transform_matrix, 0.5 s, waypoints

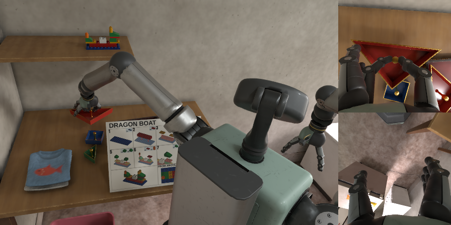R 484 -26 216, 0 0 -100, 0 100 0, 126, tips 0 -75 145, 23 74 147, 0 74 147, -23 74 147. L 14 912 112, 23 44 -87, 88 -48 -1, 10, tips 0 16 144, 23 -80 144, 0 -12 146, -23 -80 145. Base. Camera -514 -231 929, 59 60 -55, 75 -66 8
right matrix: -1.000 0.000 -0.003 0.484 0.000 1.000 -0.003 -0.026 0.003 -0.003 -1.000 0.216; gripper: 0.126; thumb: 0.000 -0.075 0.145; index: 0.023 0.074 0.147; middle: 0.000 0.074 0.147; ring: -0.023 0.074 0.147
left matrix: 0.421 0.877 0.230 0.014 0.761 -0.480 0.437 0.912 0.494 -0.009 -0.869 0.112; gripper: 0.010; thumb: 0.000 0.016 0.144; index: 0.023 -0.080 0.144; middle: 0.000 -0.012 0.146; ring: -0.023 -0.080 0.145
base: 0.000 0.000 0.000

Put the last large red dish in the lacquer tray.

right matrix: -1.000 0.000 -0.003 0.484 0.000 1.000 -0.003 -0.026 0.003 -0.003 -1.000 0.217
left matrix: -0.113 0.991 -0.077 0.017 0.865 0.136 0.483 0.828 0.489 -0.012 -0.872 0.124; gripper: 0.000; thumb: 0.000 0.007 0.140; index: 0.023 -0.080 0.145; middle: 0.000 0.004 0.139
